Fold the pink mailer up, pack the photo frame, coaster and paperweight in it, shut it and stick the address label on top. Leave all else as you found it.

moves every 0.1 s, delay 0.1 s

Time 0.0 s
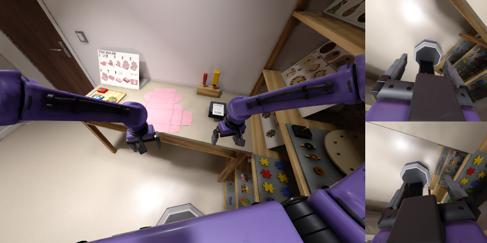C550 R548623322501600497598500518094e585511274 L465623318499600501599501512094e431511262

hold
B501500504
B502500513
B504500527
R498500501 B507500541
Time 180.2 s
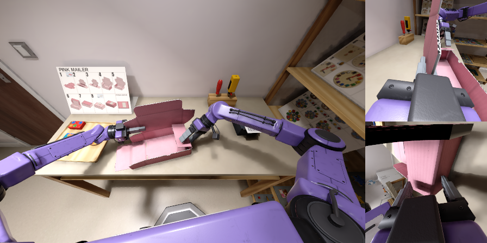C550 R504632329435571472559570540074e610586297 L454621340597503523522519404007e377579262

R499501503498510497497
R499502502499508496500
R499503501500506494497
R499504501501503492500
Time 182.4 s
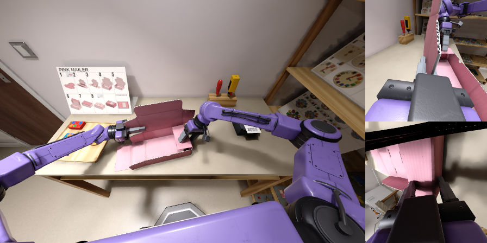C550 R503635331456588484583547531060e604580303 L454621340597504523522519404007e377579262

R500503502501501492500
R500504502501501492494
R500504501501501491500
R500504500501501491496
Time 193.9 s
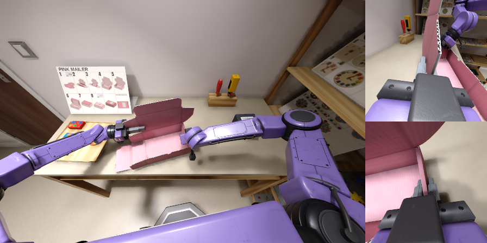C550 R505646342485584553596500527015e595577309 L454620340597504524523519404007e377579262

R501503501
R500503501500499500500
R500503501
R500503501
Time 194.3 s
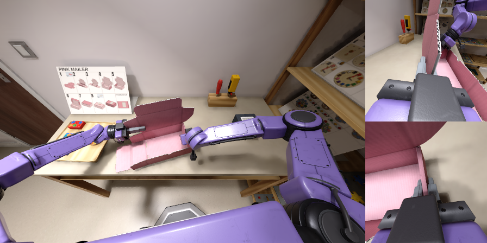C550 R505646343484583553596500529015e596578309 L454621340597504524522519404007e377579262

R500504501
R500505501
R499506501
R499507501
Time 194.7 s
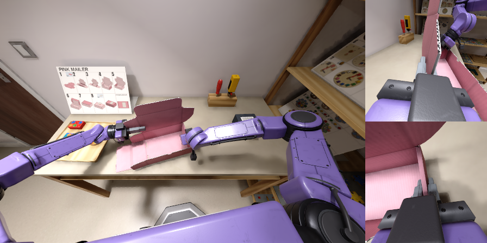C550 R505647343484583553596500529015e596578309 L454621340597504524522519404007e377579262

R500507501
R500508501
R500509501
R500510501
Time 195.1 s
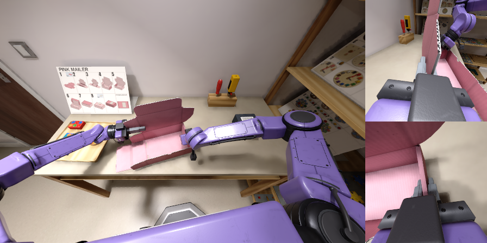C550 R505647343484584552596500529015e595578309 L454621340597504524522519404007e377579262

R500511502
R499512502
R499512502
R500512502
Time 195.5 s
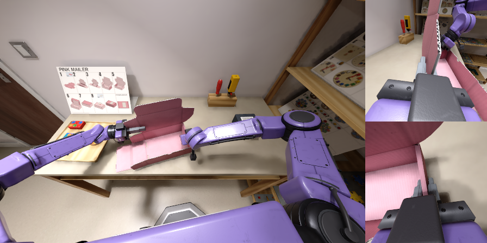C550 R505648343485584551596499529015e595578310 L454621340597504524522519404007e377579263

R500512502
Re500510499
hold
R500511502502499500500
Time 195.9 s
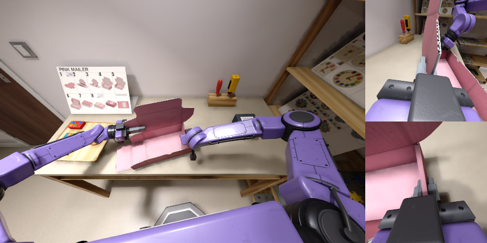C550 R505648343485585551596500529015e595579310 L454620340597504524522519404007e377579263

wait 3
R499511502502500501505
R499512502
R499512502502500501504
R500512502
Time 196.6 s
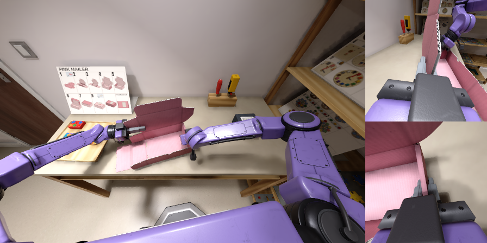C550 R504648343485585551596500529015e595579310 L454620340597504524522519404007e377579263

R500512503502499500492
hold
hold
R499512503
R499513503
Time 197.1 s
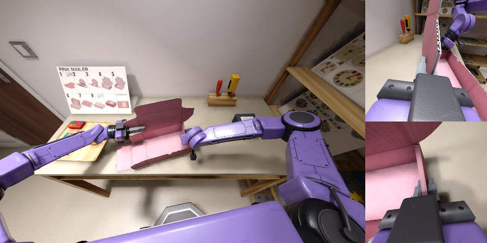C549 R505648343485585551596500529014e595579310 L454620340597504524523519404007e377579263

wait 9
R500513503
R500513503502500499500
R501513503
R501513503503500498500
R502513503503500497500
hold
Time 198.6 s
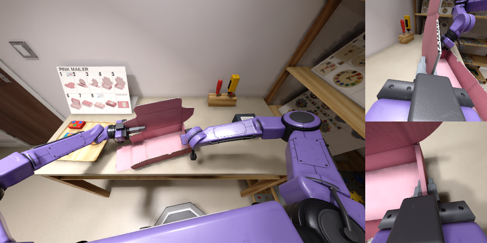C549 R505648343486585551596499529013e595578310 L454620340597504524522519404007e377579263

R502513503503500497500
R502512504503500496500
hold
R502512503503500496500
R503512503503501495500
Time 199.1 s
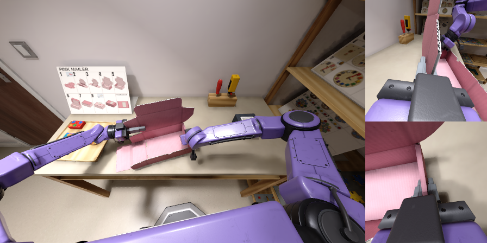C549 R505648343486585551595497530014e595578310 L454620340597504524522519404007e377579263

hold
hold
R503512503503501496500
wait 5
R500501502500500500500
